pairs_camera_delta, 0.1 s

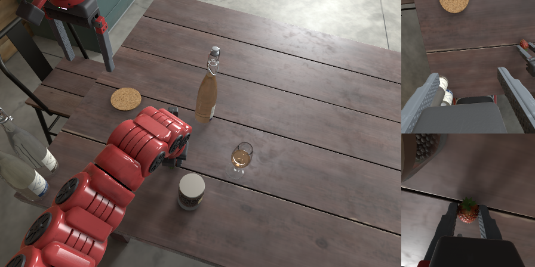R -80 81 754, -7 38 92, -99 -15 -1, 28. L -233 -155 555, -9 54 84, 96 28 -8, 80. Camera 713, 9 -54 -84

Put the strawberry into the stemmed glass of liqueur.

R: position x=+34 y=-33 z=-39 rotation rx=+4.5 ry=+0.7 rz=-10.5 grip=-1 | L: position x=+0 y=+0 z=+0 rotation rx=+0.1 ry=+0.1 rz=+0.0
